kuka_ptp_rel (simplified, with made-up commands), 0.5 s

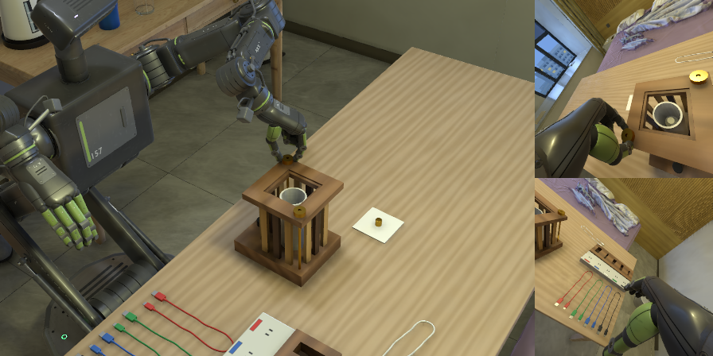R joints 7 116 31 116 -71 79 -143, 368 -326 307, 0 0 -100, 100 0 0, 96, tips 15 -12 123, 21 106 124, 4 106 125, -13 107 122, -28 104 102. L joints 121 30 -100 99 81 -99 100, 510 148 213, 0 -1 -100, -80 -60 1, 10, tips 13 -29 124, 16 -62 125, 7 -45 62, -10 -43 56, -22 -42 51. Torso joints 251. Base. Camera 1194 -809 1128, -47 61 -64, 80 59 -3

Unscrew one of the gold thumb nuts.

R: PTP_REL {A1 0.04, A2 -0.18, A3 -0.12, A4 0.22, A5 -0.19, A6 -0.06, A7 0.10}
L: PTP_REL {A1 1.78, A2 -2.88, A3 -2.98, A4 -2.79, A5 2.87, A6 -1.99, A7 6.02}
L: GRIP(0.0)
L: SET_thumb({thumb_x 1.2, thumb_y 0.6, thumb_z 0.8})
SET_torso({t1 1.3})
